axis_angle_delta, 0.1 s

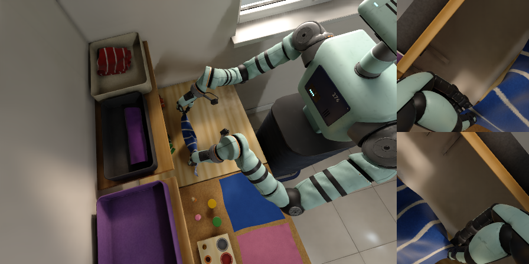R 587 -154 262, 21 3 -98, 97 11 22, 0, tips 13 31 105, 18 42 105, 3 42 105. L 584 84 262, 21 -1 -98, -97 6 -21, 0, tips 14 -34 103, 18 -47 104, 3 -46 104. Base. Camera 569 264 955, -3 -40 -92, -97 22 -7

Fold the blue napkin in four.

right position: -1.6 0.0 -1.4; rotation: -0.10 1.00 0.00 1.5; thumb: 0.1 1.3 -0.4; index: -0.1 -0.8 -0.3; middle: 0.1 -0.4 -0.2
left position: -1.6 -0.1 -1.4; rotation: -0.10 1.00 0.00 1.5; thumb: 0.0 -0.4 -0.2; index: -0.1 0.4 -0.1; middle: 0.0 0.1 0.0
base: 0.0 0.0 0.0
